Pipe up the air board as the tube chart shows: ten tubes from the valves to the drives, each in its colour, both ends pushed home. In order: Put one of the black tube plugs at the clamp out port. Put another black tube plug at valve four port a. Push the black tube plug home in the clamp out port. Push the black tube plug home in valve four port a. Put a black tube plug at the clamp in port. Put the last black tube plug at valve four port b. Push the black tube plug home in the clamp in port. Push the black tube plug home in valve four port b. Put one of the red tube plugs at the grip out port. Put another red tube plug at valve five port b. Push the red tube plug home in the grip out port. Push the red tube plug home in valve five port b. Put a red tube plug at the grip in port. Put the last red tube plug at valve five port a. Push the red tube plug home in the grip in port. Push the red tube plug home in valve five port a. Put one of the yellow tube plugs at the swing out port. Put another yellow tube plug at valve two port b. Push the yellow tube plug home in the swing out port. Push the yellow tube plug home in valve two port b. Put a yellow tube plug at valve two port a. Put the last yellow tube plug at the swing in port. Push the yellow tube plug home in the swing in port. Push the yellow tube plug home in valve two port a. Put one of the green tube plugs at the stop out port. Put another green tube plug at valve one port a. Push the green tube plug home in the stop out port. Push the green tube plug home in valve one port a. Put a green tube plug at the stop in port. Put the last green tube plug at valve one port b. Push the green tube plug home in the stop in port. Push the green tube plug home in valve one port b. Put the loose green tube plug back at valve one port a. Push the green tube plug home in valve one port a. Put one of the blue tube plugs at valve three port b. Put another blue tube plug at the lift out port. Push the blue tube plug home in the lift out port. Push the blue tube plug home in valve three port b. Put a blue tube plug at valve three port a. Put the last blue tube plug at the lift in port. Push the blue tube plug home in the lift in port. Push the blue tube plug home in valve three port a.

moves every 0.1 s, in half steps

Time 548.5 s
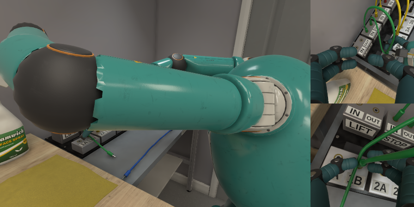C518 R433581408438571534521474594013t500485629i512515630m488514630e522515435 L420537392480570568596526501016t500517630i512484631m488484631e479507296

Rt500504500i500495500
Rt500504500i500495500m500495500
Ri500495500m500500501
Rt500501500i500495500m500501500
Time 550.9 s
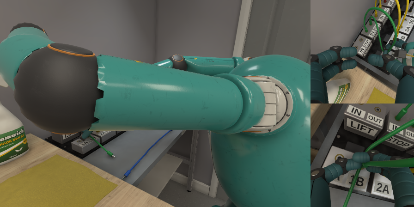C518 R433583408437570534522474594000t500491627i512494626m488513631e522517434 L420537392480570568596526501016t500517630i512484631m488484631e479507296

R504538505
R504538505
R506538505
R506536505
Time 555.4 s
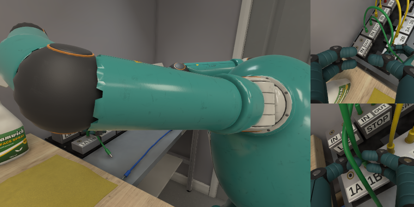C518 R434580408439559554578530555003t500490631i512507632m488514631e523523423 L420537392480570568596526501016t500517630i512484631m488484631e479507296

Rt500516487i500486490m500486492
Rt500514490i500488493m500488494
Rt500512491m500495498
Rt500512492m500499501
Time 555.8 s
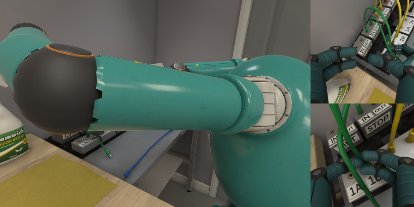C518 R434580408439559554578530555000t500492629i512507631m488503625e523523423 L420537392480570568596526501016t500517630i512484631m488484631e479507296

Rt500513491i500487493m500499500
Rt500514490i500486492m500498499
Rt500515490m500497499
Rt500515489i500485492
R501504502
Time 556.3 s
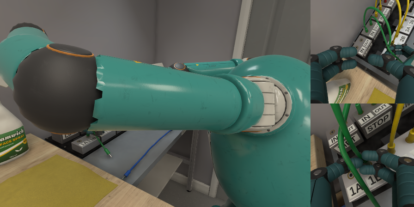C518 R434580408439559554578530555000t500492630i512507631m488502626e523523423 L420537392480570568596526501016t500517630i512484631m488484631e479507296

R501508502t500516488i500484491m500496498
R501514502
R501518502t500517487i500483490
R502522501m500496497
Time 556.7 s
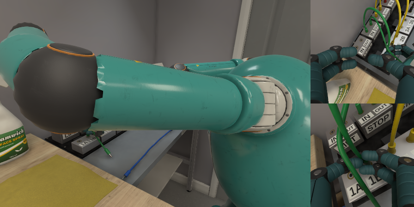C518 R434580408439558554578530555000t500493630i512507631m488502626e524524422 L420537392480570568596526501016t500517630i512484631m488484631e479507296

R502526501t500518487i500482490
R502528501t500518486i500482489m500495497
R502530501
R502532501t500519486i500482489m500495497
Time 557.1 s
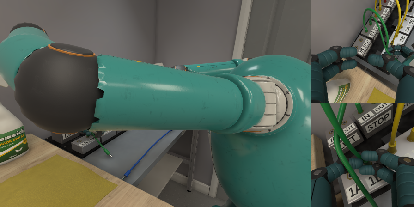C518 R434581408439557554578531555000t500492629i512506630m488501626e524525421 L420537392480570568596526501016t500517630i512484631m488484631e479507296

hold
hold
R505522503
hold
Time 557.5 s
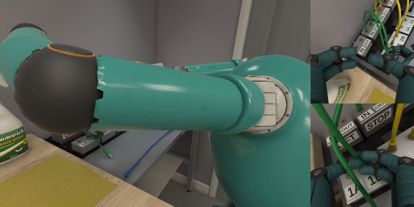C518 R434583408439558554578530555000t500492629i512506630m488501626e524526421 L420537392480570568596526501016t500517630i512484631m488484631e479507296

hold
R505520503t500517488i500484491m500497498
R505518503t500509493i500492495m500502501
R505514503t500493499i500507499m500514504
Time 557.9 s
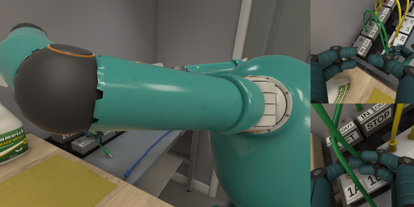C518 R434583408439558554578530555000t500492629i512506630m488501626e524526422 L420537392480570568596526501016t500517630i512484631m488484631e479507296

R503508503t500496500i500505500m500510504
R502504501t500487502i500515501m500517504
R500498500t500493502i500510503m500511504
R498496501t500490500i500513501m500519503
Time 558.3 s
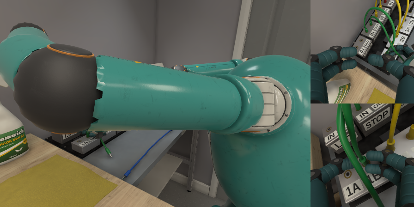C518 R434583408440559554578530555016t500482630i512516630m488514629e524525422 L420536392480570568596526501016t500517630i512484631m488484631e479507296

R499496498t500499500i500503501m500512503
R502494493t500495500i500505500m500510501
R507494489t500498500i500502500m500504500
R511494486t500496500i500503500m500500499
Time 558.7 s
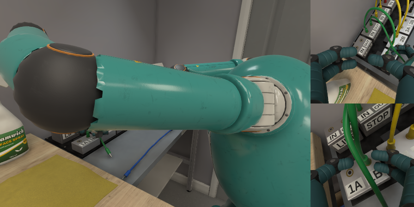C518 R435581407440559554578530555030t500477630i512522631m488527632e524524422 L420536392480570568596526501016t500517630i512484631m488484631e479507296

R511494482t500497500i500502500m500498499
R504494478i500502500
R495496475
R490498474
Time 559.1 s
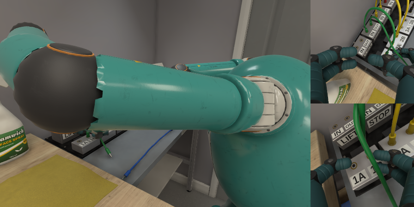C518 R436580402440559554578530555033t500474630i512524631m488525631e525525418 L420536392480570568596526501016t500517630i512484631m488484631e479507296

R488498474
R490498480
R494498485
hold
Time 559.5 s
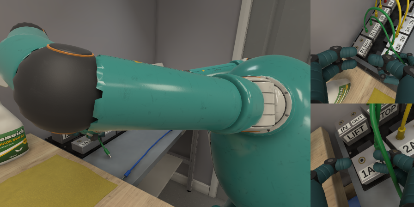C518 R434579398440559554578530555034t500474630i512525631m488525631e528529409 L420536392480570568596526501016t500517630i512484631m488484631e479507296

R499500496
hold
hold
hold
hold
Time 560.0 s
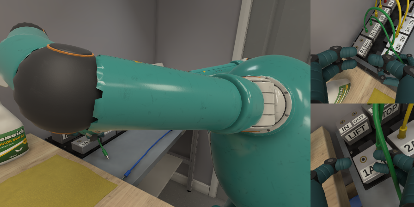C518 R433579398440559554578530555034t500474630i512525631m488525631e529529408 L420536392480570568596526501016t500517630i512484631m488484631e479507296

R503500503497498497500
R509498508494494493500
R517494516488488489500
R522492518485484484500
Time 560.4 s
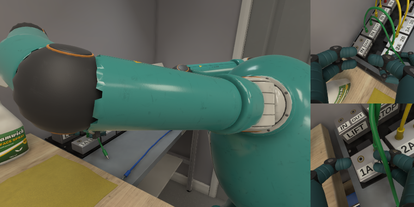C518 R435579399440564548576529558034t500474630i512525631m488525631e524523419 L420537392480570568596526501016t500517630i512484631m488484631e479507296

R524488518482482482500
R526490511482482482500t500501500i500499500
R528490504482482482500m500499500
R532490497482482482500m500499500
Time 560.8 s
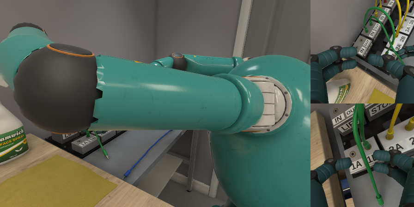C518 R441576401443576531572528564033t500475630i512524631m488525631e522514437 L420537392480570568596526501016t500517630i512484631m488484631e479507296

R535488492484482482500t500502499i500498499m500498499
R536490487484482482500t500502500i500498500m500497500
R535496483485482484500t500503499i500497499m500497499
R530504483485484486500t500502500i500497500m500497500
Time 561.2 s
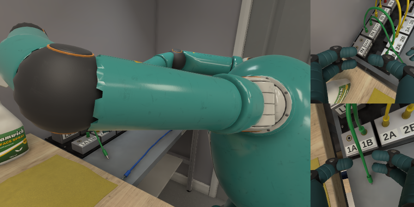C518 R449574398449585514566528570028t500477629i512522630m488522630e523511447 L420537392480570568596526501016t500517630i512484631m488484631e479507296

R526514482485486486500t500502499i500497499m500498499
R523524481488486487500t500506497i500494498m500495498
R523528481488486489500t500500499i500499500m500499500
R523528481488488489500t500504499i500496499m500496499
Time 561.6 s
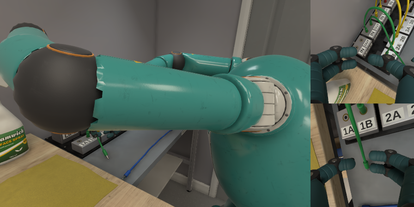C518 R454578393457590500560529574020t500481627i512518629m488519629e523514452 L420537392480570568596526501016t500517630i512484631m488484631e479507296

R523530481488488487500t500500502i500500501m500499501
R522528481488488487500t500502500i500498500m500498500
R521528479488486489500t500507497i500493498m500494498
R522528481488488489500t500501500i500499500m500499500
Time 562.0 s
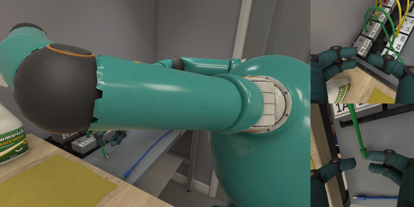C518 R460585389465593488556530577016t500483628i512516629m488516629e523520454 L420537392480570568596526501016t500517630i512484631m488484631e479507296

R516524485491490490500t500506498i500496499m500496499
R511516488494492493500t500499502i500501501m500501501
Rt500498502i500502502m500501502
hold
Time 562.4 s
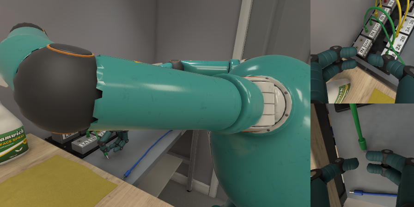C518 R462588386471594482553532579012t500485628i512514629m488515629e523523455 L420537392480570568596526501016t500517630i512484631m488484631e479507296

hold
hold
R499502502499504502500
R497502503499510504500
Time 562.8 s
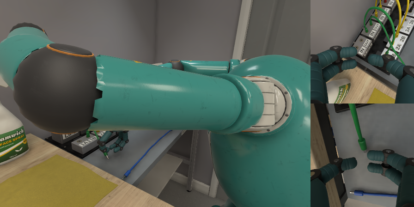C518 R462588386469594482554533578015t500483629i512516631m488516631e523523455 L420537392480570568596526501016t500517630i512484631m488484631e479507296

R495504504500518506500
R495502504500522508500
R495502504502518506500
R495502504501512504500
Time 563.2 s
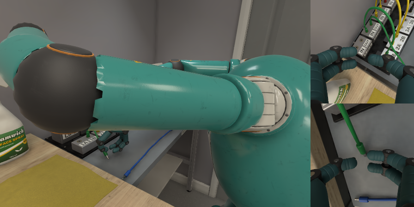C518 R461589387463592488563534570015t500483629i512516631m488516631e523523455 L420537392480570568596526501016t500517630i512484631m488484631e479507296

R499502502501506504500
hold
hold
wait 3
R499498498
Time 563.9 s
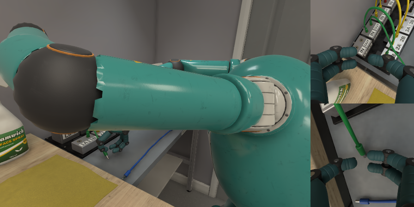C518 R461589387462592489563535569015t500483629i512516631m488516631e523522455 L420537392480570568596526501016t500517630i512484631m488484631e479507296

hold
hold
hold
R496504501
R494506502
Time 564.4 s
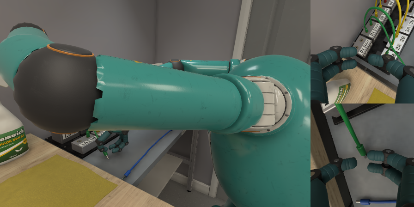C518 R460589387462592489563535569015t500483629i512516631m488516631e523523454 L420537392480570568596526501016t500517630i512484631m488484631e479507296

R490510503
R486512502
R486514502
R487514504500502500500
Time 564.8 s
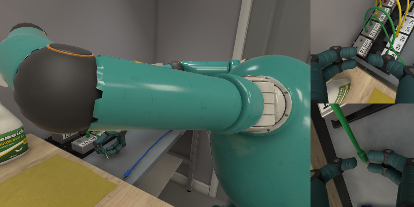C518 R458592388462592489563535569015t500483629i512516631m488516631e523524453 L420537392480570568596526501016t500517630i512484631m488484631e479507296

R488510503
R492506502
R496504499
hold
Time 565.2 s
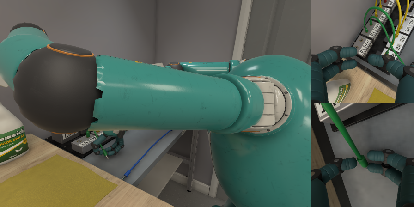C518 R456593388462592489564535569015t500483629i512516631m488516631e523526452 L420537392480570568596526501016t500517630i512484631m488484631e479507296

hold
Rt500504500i500496500m500496500
Rt500505500i500495500m500495500
Ri500495500m500495500
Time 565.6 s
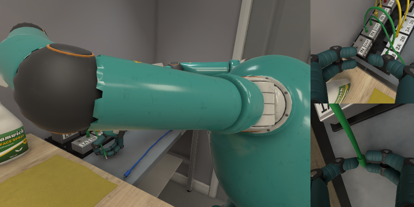C518 R456593388462592489564535569009t500486629i512512631m488513631e523526452 L420537392480570568596526501016t500517630i512484631m488484631e479507296

Rt500501501i500495500m500500499
Rt500501499i500498499m500498499
Rt500508495i500493496m500493496
Rt500514490i500489493m500488494
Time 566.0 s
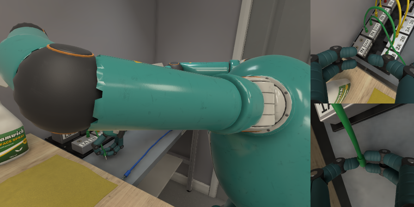C518 R456593388462592489564535569007t500488629i512510631m488512630e523526452 L420537392480570568596526501016t500517630i512484631m488484631e479507296

Rt500515489i500488492m500486492
Rt500515490i500487492m500485492
hold
hold
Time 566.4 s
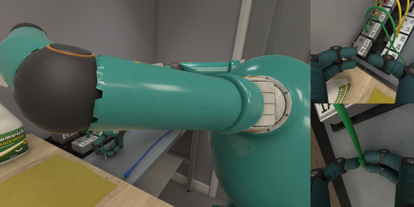C518 R456593388462592489564535569006t500488629i512510630m488512631e523526452 L420537392480570568596526501016t500517630i512484631m488484631e479507296

hold
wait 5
R500496500
R500490500
R501480502
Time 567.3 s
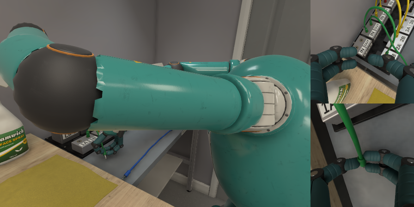C518 R456592388462592489564535569006t500488629i512510630m488512631e523525452 L420537392480570568596526501016t500517630i512484631m488484631e479507296

R501474502
R500468500
R499464498
R500466500
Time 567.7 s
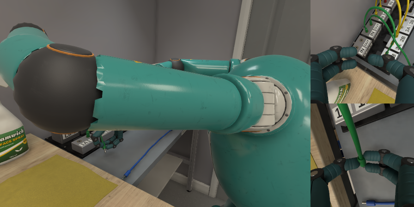C518 R456584388462592489564535569006t500488629i512510630m488512631e523521453 L420537392480570568596526501016t500517630i512484631m488484631e479507296

R501472502
R500480500
R499486498
R500494500
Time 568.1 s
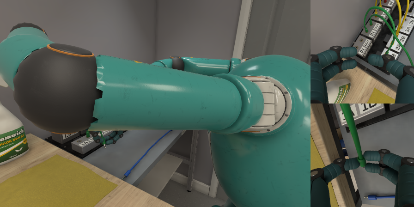C518 R456581388462592489564535569006t500488629i512510630m488512631e523519453 L420537392480570568596526501016t500517630i512484631m488484631e479507296

hold
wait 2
R499500502 L501500502
R500500506500502500500 L502500508500502500500 B500500503
R501500510e502492508 L502500514 B501500506
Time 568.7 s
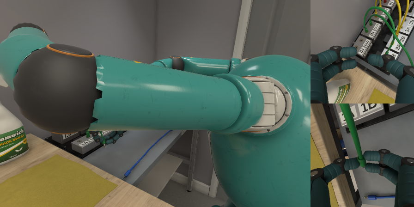C518 R456580388462592489564535568006t500488629i512510630m488512631e523519453 L420537392480570568596526501016t500517630i512484631m488484631e479507296

R504500513500504500500 L502500520500504500500 B501500509
R504500520500506500500 L503500526500506500500 B501500511
R505502524500506500500 L506500529500506500500 B501499513
R505500528500506500500 L507498535500506500500 B502499516
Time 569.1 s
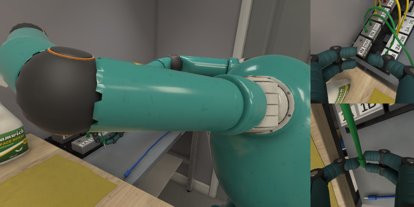C518 R456581388462592489564535568006t500488629i512510630m488512631e521517455 L420537392480570568596526501016t500517630i512484631m488484631e479508297

R506500531500506500500 L507500542500506500500 B502500518
R504500534500508500500i500488493m500485490 L507500546500508500500 B502500520
R506500536500510500500 L506502546500508500500 B503500521
R508500537500508500500 L508500547500508502500 B503499522
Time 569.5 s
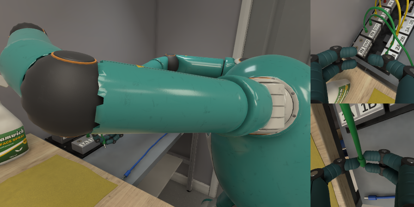C518 R456581388461592489564535568006t500488629i512510630m488512631e517517457 L420537392480570568597526501016t500517630i512484631m488484631e480509297

R506500542500508500500 L508500551500510500500 B503499523
R507500541500510500500 L509498551500510500500 B502499523
R508500537500510500500 L510498551500510500500 B502500523
R507500535500508498500 L509500547500508500500e487498534 B502500523
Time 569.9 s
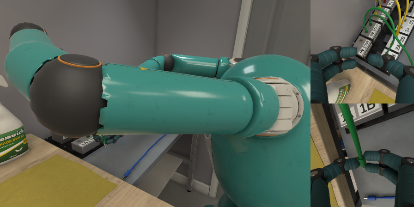C518 R456581389461591489564535568006t500488629i512510630m488512631e512516460 L420537393480571568596526500016t500517630i512484631m488484631e481510299

R507500535500508498500 L508500545500508500500e488496534 B503500522
R506500534500508500500 L507500546500508500500e488498534 B503500520
R505500532500508500500 L506502542500508500500 B502499518
R506500528500508500500 L507502536500506500500 B501499516
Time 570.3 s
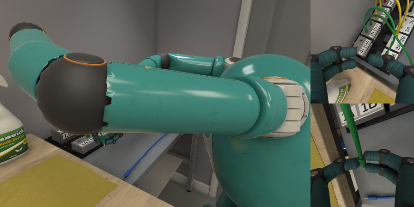C518 R456581388462592489564535569006t500488629i512510630m488512631e508515462 L420537393480571568596526501016t500517630i512484631m488484631e482510300

R506498524 L508496532502506500500 B501500514
R503500520500504500500 L505498526 B502500512
R503502514500504500500 L501504518500504500500 B501500509
R500500512 L500502512 B501500506
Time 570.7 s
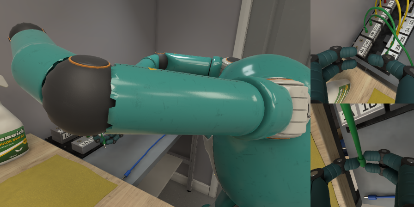C518 R456581388461592489564535569006t500488629i512510630m488512631e505515463 L420537392480570568597526501016t500517630i512484631m488484631e483510300

L504498508 B500500503
hold
hold
hold
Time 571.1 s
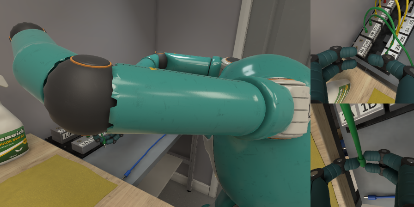C518 R456581388461592489564535569006t500488629i512510630m488512631e505515463 L420536392480570568596526501016t500517630i512484631m488484631e483510300

L498502500
hold
hold
hold
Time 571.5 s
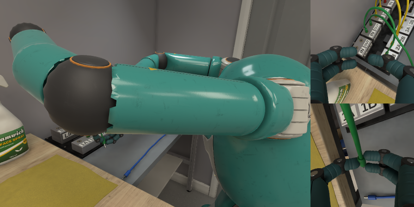C518 R456581388461592489564535569006t500488629i512510630m488512631e505515463 L420537392480570568596526501016t500517630i512484631m488484631e483510300

R494498502506502502500
R488494504512506506500
R482488506520510510500
R476486509526512511500
